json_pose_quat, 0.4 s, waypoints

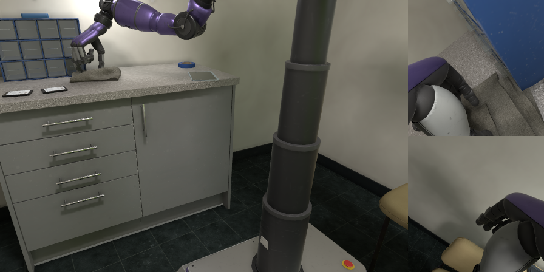R 660 78 1328, 0 0 -100, 100 0 0, 168, tips 26 -18 216, 37 182 218, 7 183 219, -22 184 213, -49 181 180. L -480 1012 957, 6 0 -100, 100 1 6, 40, tips 26 -36 218, 27 -128 219, 11 -76 129, -18 -70 115, -37 -68 103. Camera -663 -636 1231, 43 82 -39, 89 -46 0
{"right": {"position": [0.660, 0.078, 1.328], "rotation": [0.000, -0.707, -0.707, 0.000], "gripper": 0.168, "thumb": [0.026, -0.018, 0.216], "index": [0.037, 0.182, 0.218], "middle": [0.007, 0.183, 0.219], "ring": [-0.022, 0.184, 0.213], "little": [-0.049, 0.181, 0.180]}, "left": {"position": [-0.480, 1.012, 0.957], "rotation": [0.020, 0.704, 0.709, 0.023], "gripper": 0.040, "thumb": [0.026, -0.036, 0.218], "index": [0.027, -0.128, 0.219], "middle": [0.011, -0.076, 0.129], "ring": [-0.018, -0.070, 0.115], "little": [-0.037, -0.068, 0.103]}}

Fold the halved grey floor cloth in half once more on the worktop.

{"left": {"position": [-0.475, 1.012, 0.957], "gripper": 0.032, "thumb": [0.027, -0.044, 0.216], "index": [0.027, -0.122, 0.218], "ring": [-0.018, -0.070, 0.114], "little": [-0.036, -0.068, 0.103]}}
